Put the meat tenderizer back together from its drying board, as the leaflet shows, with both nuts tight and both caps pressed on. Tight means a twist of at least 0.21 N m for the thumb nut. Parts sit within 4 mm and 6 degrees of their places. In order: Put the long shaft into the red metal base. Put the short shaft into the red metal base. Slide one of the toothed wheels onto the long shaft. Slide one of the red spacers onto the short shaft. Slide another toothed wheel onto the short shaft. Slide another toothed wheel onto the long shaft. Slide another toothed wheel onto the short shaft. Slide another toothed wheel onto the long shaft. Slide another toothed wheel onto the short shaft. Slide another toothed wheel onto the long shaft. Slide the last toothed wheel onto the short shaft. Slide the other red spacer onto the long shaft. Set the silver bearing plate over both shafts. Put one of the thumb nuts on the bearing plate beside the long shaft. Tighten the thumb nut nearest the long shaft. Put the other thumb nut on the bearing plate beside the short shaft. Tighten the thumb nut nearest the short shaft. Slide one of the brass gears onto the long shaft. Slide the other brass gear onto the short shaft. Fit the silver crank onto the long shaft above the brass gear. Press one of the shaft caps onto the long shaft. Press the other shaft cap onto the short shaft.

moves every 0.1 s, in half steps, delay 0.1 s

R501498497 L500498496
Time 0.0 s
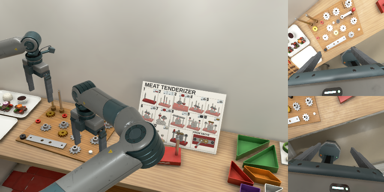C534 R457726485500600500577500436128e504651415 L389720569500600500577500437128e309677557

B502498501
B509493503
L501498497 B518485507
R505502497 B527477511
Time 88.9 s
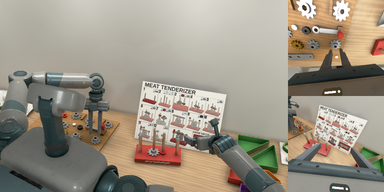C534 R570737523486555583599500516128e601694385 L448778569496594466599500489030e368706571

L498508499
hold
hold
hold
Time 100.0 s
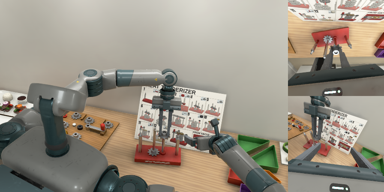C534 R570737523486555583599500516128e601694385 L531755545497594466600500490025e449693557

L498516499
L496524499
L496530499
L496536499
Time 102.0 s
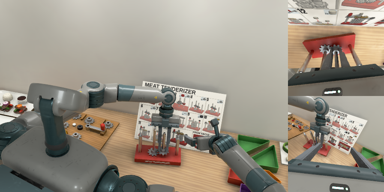C534 R570737523486555583599500516128e601694385 L532781545497594466600500490025e450708556

hold
L498498499500498500514
L498498499500498500506
hold
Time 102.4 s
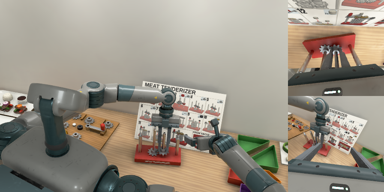C534 R570737523486555583599500516128e601694385 L532781545497594466600500490039e450708556

L496498499
hold
hold
hold
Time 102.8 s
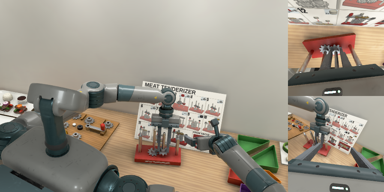C534 R570737523486555583599500516128e601694385 L532781545497594466600500491031e450708556

L498492499
L500484500
L498470501
L498456499
L495440497
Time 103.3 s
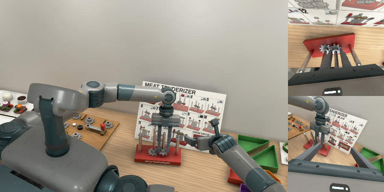C534 R570737523486555583599500516128e601694385 L532779545497594466600500491031e450707556

L497426497
L497410497
L497398497
L497390497
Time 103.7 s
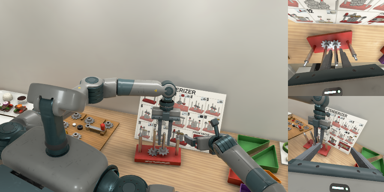C534 R570737523486555583599500516128e601694385 L532769545497594467600500491031e450702557

L496388499
L492390500
L484398502e497438497
L471410506
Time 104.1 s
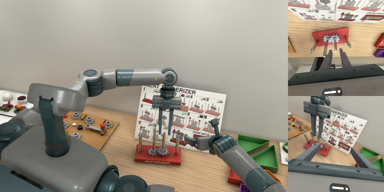C534 R570737523486555583599500516128e601694385 L532752545497594467600500491031e449692557

L456424512
L436442517
L419460524500498500500
L400476529
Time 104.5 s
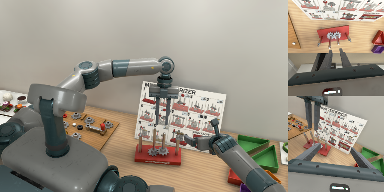C534 R570737523486555583599500516128e601694385 L526740546497594467600500491031e444684559

L387488532
L379498534498498501500
L376504533498496501500
L376510531
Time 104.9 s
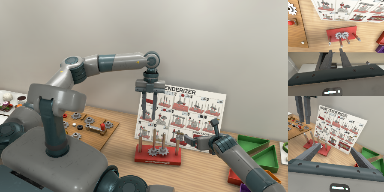C534 R570737523486555583599500516128e601694385 L511737551498594467600500492031e428683566

L378516531
L377524529498498501500e384516523
L377532529
L377538529498496501500
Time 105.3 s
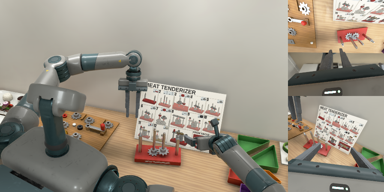C534 R570737523486555583599500516128e601694385 L492739556499594467600499494031e409686572

L379542528
L382546532501496502500
L383548533
L381548534501498502500
